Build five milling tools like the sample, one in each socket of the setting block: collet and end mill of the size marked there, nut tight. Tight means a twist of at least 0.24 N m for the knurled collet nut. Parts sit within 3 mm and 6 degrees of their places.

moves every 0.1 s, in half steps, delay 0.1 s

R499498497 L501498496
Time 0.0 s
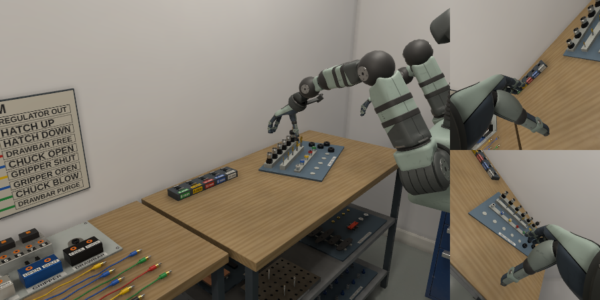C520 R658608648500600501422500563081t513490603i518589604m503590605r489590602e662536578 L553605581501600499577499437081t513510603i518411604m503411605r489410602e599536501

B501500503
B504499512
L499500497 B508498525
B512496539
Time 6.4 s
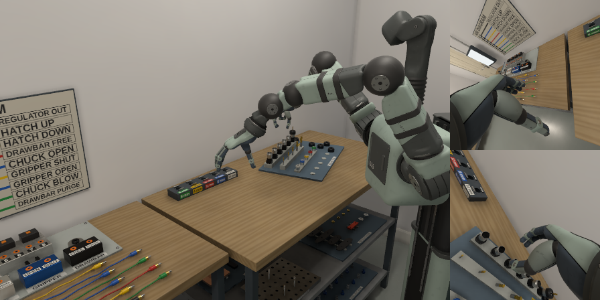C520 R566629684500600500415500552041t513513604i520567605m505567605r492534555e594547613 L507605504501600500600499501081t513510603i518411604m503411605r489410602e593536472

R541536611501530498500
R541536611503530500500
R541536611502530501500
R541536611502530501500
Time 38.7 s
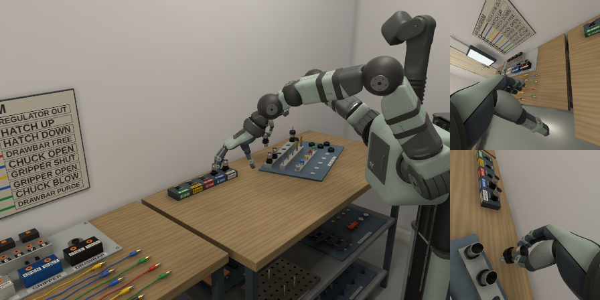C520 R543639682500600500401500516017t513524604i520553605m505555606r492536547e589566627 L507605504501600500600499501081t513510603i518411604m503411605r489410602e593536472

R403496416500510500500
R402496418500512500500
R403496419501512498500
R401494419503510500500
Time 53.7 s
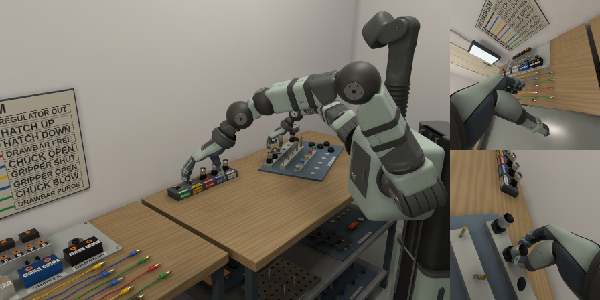C520 R557659685500600500400500508020t513523604i520555605m505555605r492534555e597589628 L486605483501600500600499501081t513510603i518411604m503411605r489410602e572536451

Rm500492498r500500497
hold
Rr500500498
Rr500500498
R504494495
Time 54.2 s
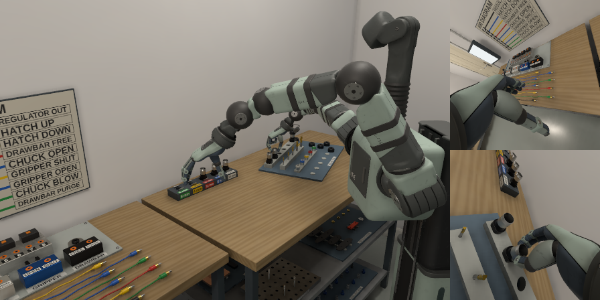C520 R557659685500600501400500508018t513523604i520554605m506554606r492534551e597589628 L486605483501600500600499501081t513510603i518411604m503411605r489410602e572536451

R504478495r500500498
R501458496
R498434493t501515496i499493498m499492497r500501498
R492418488t501516495m499491496r500501498
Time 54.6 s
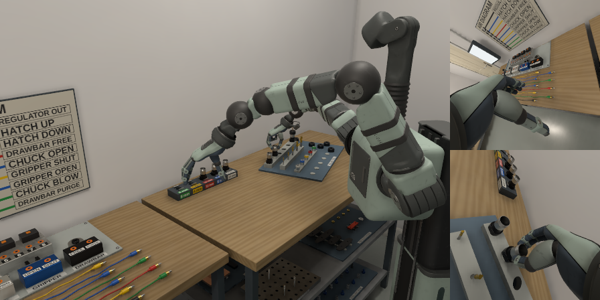C520 R557654685500600500400500508018t513523604i520554605m506553606r492534549e597587627 L486605484501600500600499501081t513510603i518411604m503411605r489410602e572536451

R476422475502502501500t501518494i498492497
R456438462500506500500t501518494i498491497m500490496r500501499e451430465
R429460445500508500500e428428449
R409480431500508500500r500501499
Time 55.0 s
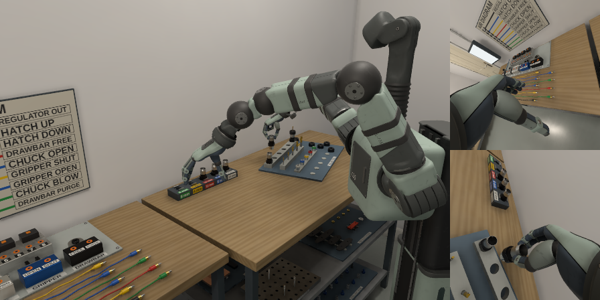C520 R550640680500600501401500511017t513524604i520554605m505553605r492535547e591575623 L486605483501600500600499501081t513510603i518411604m503411605r489410602e572536451

R401494422500510500500
R399496421500512500500
R401496422500512500500
R401496422500510500500
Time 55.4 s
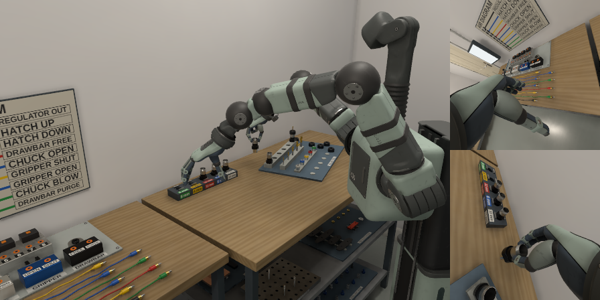C520 R528639664500600501402500518017t513524604i520554605m505553606r492536547e573564609 L485605483501600500600499501081t513510603i518411604m503411605r489410602e572536451

R401496425500510500500
R398494422500510500500
R398494422500510500500
R397496421500510500500
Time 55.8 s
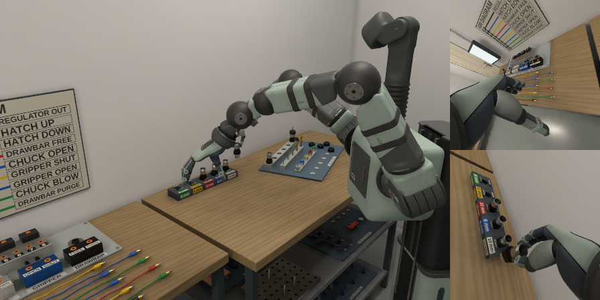C520 R507639649501600500403501526017t513524604i520554605m505553606r492536547e560560594 L486605483501600500600499501081t513510603i518411604m503411605r489410602e572536451

R398496422502512501500
R400494424503512500500
R401494425500510500500
R400496424500510500500
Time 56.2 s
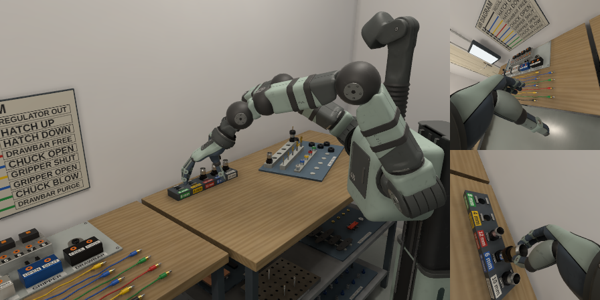C520 R485639633501600501406501533017t513524604i520554605m505553606r492536547e551562580 L485605483501600500600499501081t513510603i518411604m503411605r489410602e572536451

R405502430502510501500
R412510434502510501500
R434532449500508500500
R455548463500504500500
